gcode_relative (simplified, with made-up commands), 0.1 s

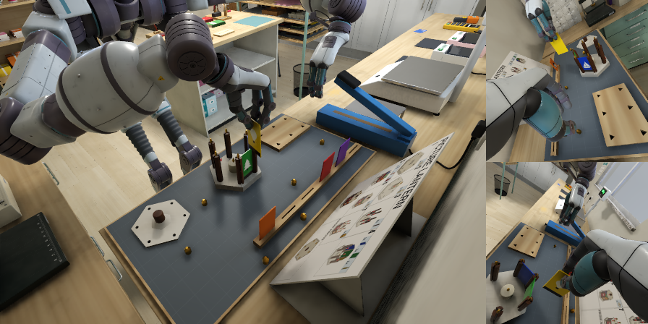R 764 -47 256, 3 9 -100, 17 98 9, 0, tips 21 48 152, 29 66 154, 5 65 154. L 739 286 205, 0 -1 -100, -27 96 -1, 27, tips 22 -34 153, 30 -81 154, 6 -81 154. Base. Camera 1161 -437 610, -57 49 -66, 70 71 -7

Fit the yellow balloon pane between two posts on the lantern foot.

T1 G91 G1 X-6.5 Y-3.8 Z0.5 A0.2 B-0.1 C3.7 S0.0
